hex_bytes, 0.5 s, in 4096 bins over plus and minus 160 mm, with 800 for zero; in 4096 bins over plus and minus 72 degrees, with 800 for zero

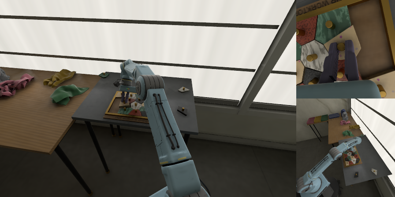R -144 554 643, -15 75 -64, -97 1 23, 12. Base. Head -27 40. Camera 1446, 0 64 77, 100 0 0

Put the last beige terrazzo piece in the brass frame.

7A57C7869800800800E70800800800800800
